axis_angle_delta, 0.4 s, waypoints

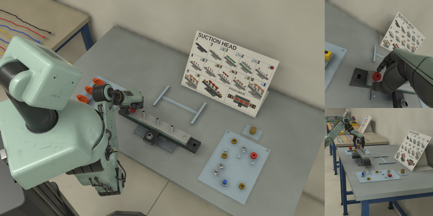R 339 402 113, 0 -1 -100, 98 20 0, 22, tips 18 28 149, 22 85 150, 8 53 82, -13 49 73. Base. Camera 104 -464 1326, 24 54 -81, 89 -45 -4

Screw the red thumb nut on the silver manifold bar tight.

position: 0.0 0.1 0.1; rotation: 0.00 0.00 1.00 27.6; gripper: 2.1; thumb: 0.1 0.0 0.0; index: -0.2 -0.1 0.0; middle: 0.0 -0.1 0.8; ring: 0.0 0.0 0.6
base: 0.0 0.0 0.0
